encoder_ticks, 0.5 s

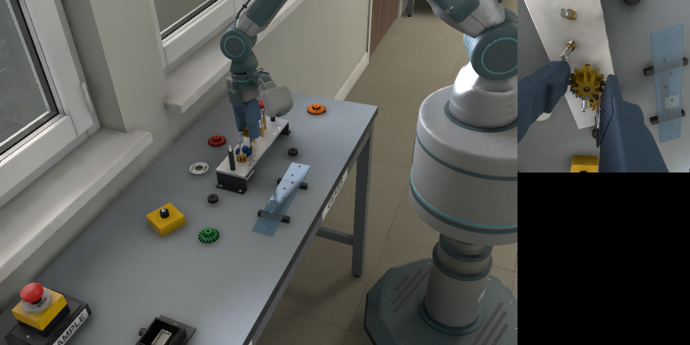R joints -34 42 98 6 44 -48, 480 329 111, -10 2 -99, -97 20 10, 37. Torso joints 170. Base. Camera -342 1108 858, 57 -55 -61, -73 -68 -8
1658,2524,3165,2117,2549,1498,37,170,0,0,2048

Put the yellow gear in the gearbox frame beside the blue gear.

1659,2540,3165,2118,2533,1496,31,170,0,0,2048
